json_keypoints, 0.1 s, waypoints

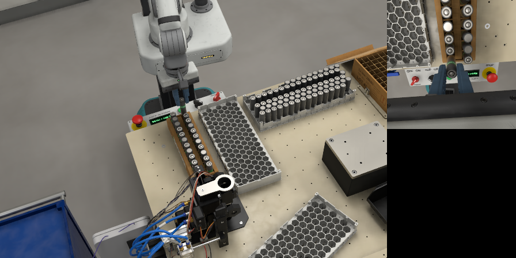R 479 -30 116, 0 0 -100, 14 -99 0, 17. Camera 1484 -107 1144, -65 6 -76, 21 97 -9
{"arm": {"points": [478.5, -29.8, 235.7, 476.0, -11.9, 115.6, 481.1, -48.7, 115.8]}}

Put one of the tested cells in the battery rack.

{"arm": {"points": [476.6, -14.6, 262.3, 474.2, 1.8, 142.4, 478.5, -30.8, 142.3]}}
